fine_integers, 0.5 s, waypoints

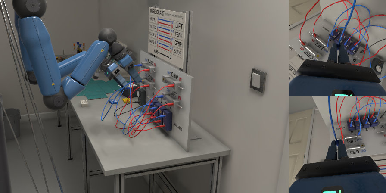R 499 -170 350, 57 0 -82, 0 100 0, 11. L 517 62 250, 58 -43 -70, 0 85 -53, 10. Base. Camera 30 -1515 734, 34 89 -31, 94 -35 2
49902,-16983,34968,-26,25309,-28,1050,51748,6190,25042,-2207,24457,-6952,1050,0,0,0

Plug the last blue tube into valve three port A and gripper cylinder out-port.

52929,-16959,34811,-38,25303,-10,47,59756,3502,19127,-2176,24458,-7000,47,6,1,1
